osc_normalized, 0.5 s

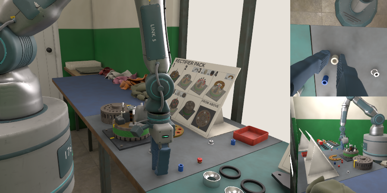R 430 -39 14, 0 0 -100, -14 99 0, 22. Camera 328 -632 399, 10 96 -27, 99 -11 0

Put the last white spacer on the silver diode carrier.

[-0.001, -0.007, -0.002, 0.000, 0.000, 0.000, 0.59]
